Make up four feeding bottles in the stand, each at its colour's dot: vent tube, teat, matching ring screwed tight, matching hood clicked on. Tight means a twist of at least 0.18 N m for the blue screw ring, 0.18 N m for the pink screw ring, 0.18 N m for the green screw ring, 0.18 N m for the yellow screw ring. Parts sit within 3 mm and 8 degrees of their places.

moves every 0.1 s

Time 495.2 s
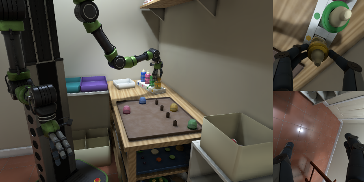C519 R433611388546573450550432447126t500425646i512574647m488574647e358572468 L548606644501600501568499573046t500531645i512468646m488467646e465559582

L499499500500485500500t500503500i500497500m500497500
L498499499500480500500t500504500i500496500m500496500
L498499499500477500500t500507500i500494500m500494500
L498498499500476500500i500496500m500496500
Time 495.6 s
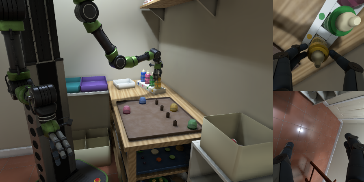C519 R433611388546573450550432447126t500425646i512574647m488574647e358572468 L548606644500600500552499586055t500536645i512464646m488463646e466558582

L499498500500476500500m500498500
L499499500500476500500
L499499500500476500500
L498499499500476500500
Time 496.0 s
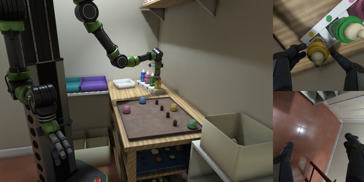C519 R433611388546573450550432447126t500425646i512574647m488574647e358572468 L548606644500600500526500597061t500539645i512462646m488461646e469556582

L498498499500476500500
L498498499500476500500
L498498500500476500500
L498498500500476500500
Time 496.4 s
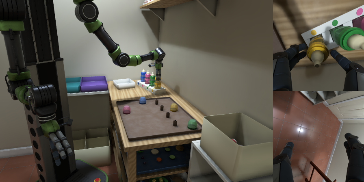C519 R433611388546573450550432447126t500425646i512574647m488574647e358572468 L548606644501600500498500600061t500539645i512462646m488461646e473554583

L498499500500476500500
L499498500500477500500
L498498499500477500500
L499498499500476500500
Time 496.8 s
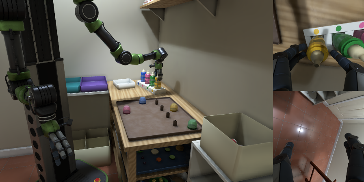C519 R433611388546573450550432447126t500425646i512574647m488574647e358572468 L547606644501600500475500597061t500539645i512462646m488461646e477551584

L498499499500476500500
L498499499500476500500
L498499499500476501500
L498498500500476501500
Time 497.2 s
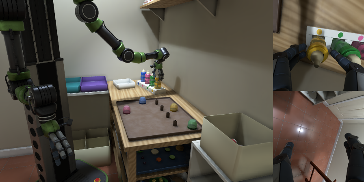C519 R433611388546573450550432447126t500425646i512574647m488574647e358572468 L547606644501600500446500584061t500539645i512462646m488461646e481546586

L499498500500476500500
L499498500500477500500
L499499499499477500500
L498498499499476500500
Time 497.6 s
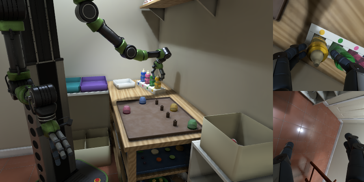C519 R433611388546573450550432447126t500425646i512574647m488574647e358572468 L547606644500600500425500566061t500539645i512462646m488461646e486541589

L498498499499476500500
L498498500500476500500
L498498500500478500500
L498498500500484500500
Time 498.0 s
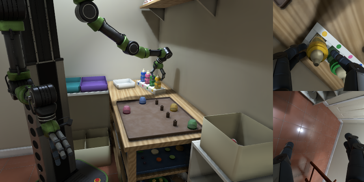C519 R433611388546573450550432447126t500425646i512574647m488574647e358572468 L547606644500600500410500544061t500539645i512462646m488461646e490534593

hold
hold
hold
hold
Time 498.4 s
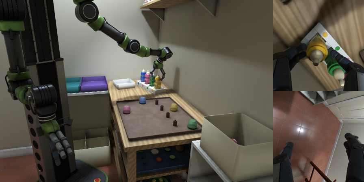C519 R433611388546573450550432447126t500425646i512574647m488574647e358572468 L547606644500600500407500537061t500539645i512462646m488461646e491532594

Lt500496500i500504500m500504500
L499499499t500495500i500505500m500505500
hold
L499499499500502500500t500495500i500505500m500505500
L499499500500508500500t500496500i500505500m500505500
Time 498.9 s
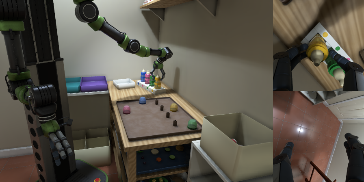C519 R433611388546573450550432447126t500425646i512574647m488574647e358572468 L547606644500600500407500537052t500535645i512466646m488465646e491532594

L498499500500516500500t500496500i500505500
L498499500500521500500t500500501i500501500m500500501
L498499500500523500500t500496500i500503500m500502500
L498499500500524500500t500492498i500505499m500505499
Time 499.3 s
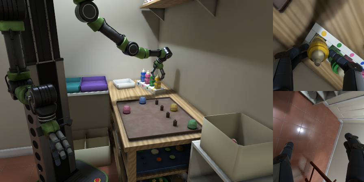C519 R433611388546573450550432446126t500425646i512574647m488574647e358572468 L547606644500600500417500555049t500534646i512468647m488467647e488537591

L498499500500524500500t500490497i500507498m500508498
L498500500500524500500t500491498i500508499
L498499500501524499500t500491498i500509498m500509498
L499499500501524499500m500508499
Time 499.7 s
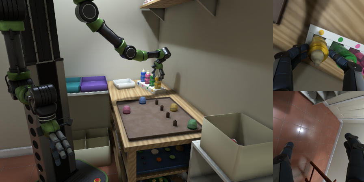C519 R433611388546573450550432447126t500425646i512574647m488574647e358572468 L547606644500600499432500574047t500532645i512468646m488468646e484543588

L499499500501524499500
L499499500500524500500
L499499500500524500500
L498499500500523500500
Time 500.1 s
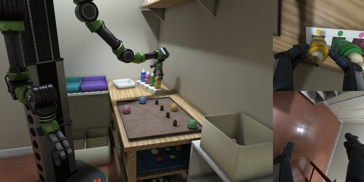C519 R433611388546573450550432447126t500425646i512574647m488574647e358572468 L547606644500600500458500591046t500532645i512468646m488468646e480548586

L498499500501523500500
L498499500501524500500
L498499500500524499500
L499499500500524499500
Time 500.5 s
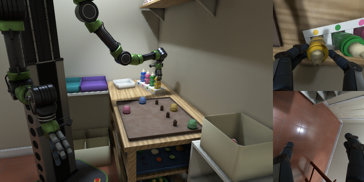C519 R433611388546573450550432447126t500425646i512574647m488574647e358572468 L547606644500600500485500599046t500532645i512468646m488468646e475552584

L499499500500524499500
L499499500500524500500
L499499501500524500500
L499499501500523500500
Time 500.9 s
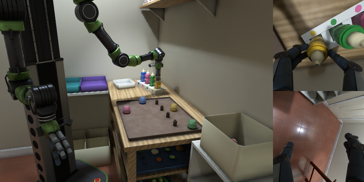C519 R433611388546573450550432447126t500425646i512574647m488574647e358572468 L548606644500600500512500599046t500532645i512468646m488468646e471555583

L499499500500523499500
L499499500501524499500
L499499500501524499500
L499499500500524499500
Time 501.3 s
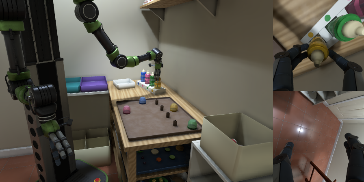C519 R433611388546573450550432447126t500425646i512574647m488574647e358572468 L548606644500600500536500593046t500532645i512468646m488468646e468557582

L499499500500524500500
L498499500500524500500
L498499500500522500500
L498499500500516499500
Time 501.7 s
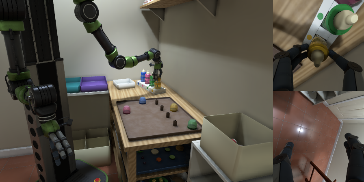C519 R433611388546573450550432447126t500425646i512574647m488574647e358572468 L548606644500600500562500578046t500532645i512468646m488468646e465558582

hold
hold
hold
hold
hold
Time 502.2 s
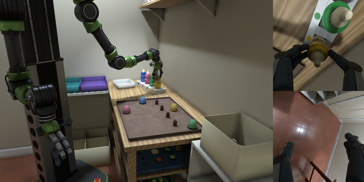C519 R433611388546573450550432447126t500425646i512574647m488574647e358572468 L548606644501600500568500573046t500532645i512468646m488468646e465559582

hold
hold
L498500500
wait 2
Lt500495499i500504499m500504499
L499500500500498500500t500499500i500500501m500500501
L499500500500492500500t500501500i500498500m500498500
L499499500500485500500t500503500i500497500m500497500
L499499499500479500500t500504500i500496500m500496500
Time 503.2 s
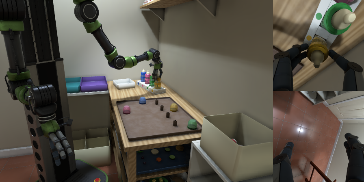C519 R433611388546573450550432447126t500425646i512574647m488574647e358572468 L548606644501600500562500578050t500533645i512467647m488466647e465559582

L499498499500477500500t500506500i500495500m500495500
L499498499500476500500m500496500
L499498499500476500500m500498500
L499498499500476500500t500502501
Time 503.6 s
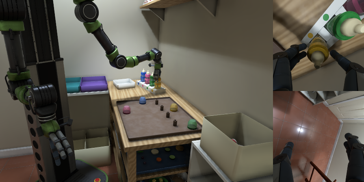C519 R433611388546573450550432447126t500425646i512574647m488574647e358572468 L548606644501600499539500592060t500539645i512462647m488462647e468557582

L498498499500476501500
L498498500500476501500
L498498500500476500500
L499499500500476500500
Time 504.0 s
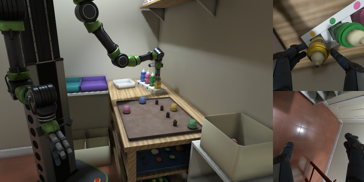C519 R433611388546573450550432447126t500425646i512574647m488574647e358572468 L547606644500600499512501599061t500540646i512462647m488462647e471555582

L499498499501477500500
L499498499500477501500
L498498499500476501500
L499498500500476500500
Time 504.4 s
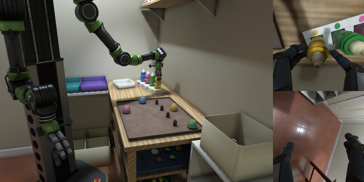C519 R433611388546573450550432447126t500425646i512574647m488574647e358572468 L547606644500600500485500599061t500540646i512462647m488462647e475552584

L499498500500476500500
L499498499500476500500
L498498499500476500500
L498498499500476500500
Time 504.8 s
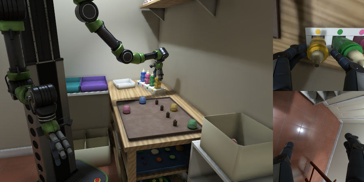C519 R433611388546573450550432447126t500425646i512574647m488574647e358572468 L547606644500600500458500591061t500540646i512462647m488462647e479548585

L498499499500476500500
L499498500500476501500
L498499500500477501500
L499498500500477500500
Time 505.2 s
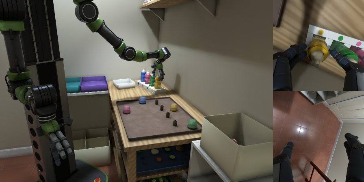C519 R433611388546573450550432447126t500425646i512574647m488574647e358572468 L547606644500600500437500578061t500540646i512462647m488462647e484543588

L498498500500476500500
L498498499500476500500
L498498500500476500500
L498499499500476500500
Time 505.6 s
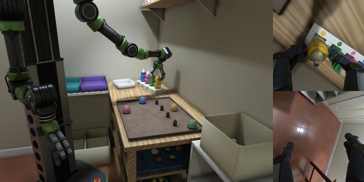C519 R433611388546573450550432447126t500425646i512574647m488574647e358572468 L547606644500600500416500555061t500540646i512462647m488462647e488538591

L498498500500477500500
L498498500500484500500
hold
hold
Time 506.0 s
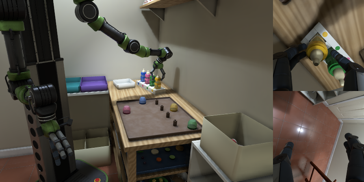C519 R433611388546573450550432447126t500425646i512574647m488574647e358572468 L547606644500600501407500537061t500540646i512462647m488462647e491533594

hold
hold
L499499499t500496500i500504500m500504500
Lt500495500i500505500m500505500
Lt500495500m500505500
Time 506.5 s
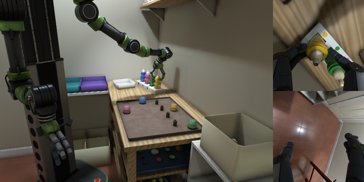C519 R433611388546573450550432447126t500425646i512574647m488574647e358572468 L547606644500600500407500536058t500538646i512463647m488463647e491532594

L499499500499502500500t500495500i500505500m500505500
L499499500499508500500t500495500i500505500m500505500
L499499500500516500500t500495500i500505500m500505500
L498499500500521500500t500499500i500501500m500501500
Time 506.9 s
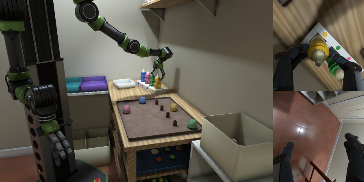C519 R433611388546573450550432447126t500425646i512574647m488574647e358572468 L547606644500600499410500543048t500533646i512468647m488468647e490533593

L498499499500523500500t500495499i500503499m500503499
L498499500500524500500t500491498i500506499m500506499
L498499500501524500500t500489497i500508498m500508498
L498499501501524499500
